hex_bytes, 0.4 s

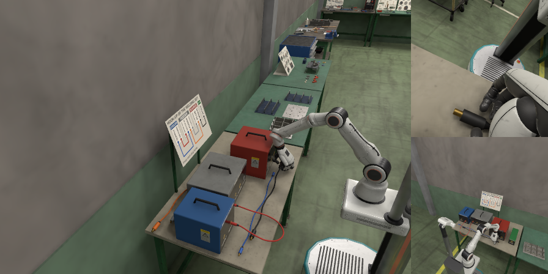R 504 1303 1703, -23 92 30, 81 36 -46, 20, tips 24 38 154, 24 96 157, 9 62 105, -14 57 93, -30 56 84. Base. Camera 1318, -1 52 85, 100 3 0

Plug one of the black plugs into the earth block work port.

7E3833877800800800DA8800800800800800800800800800800800800800800800800800800
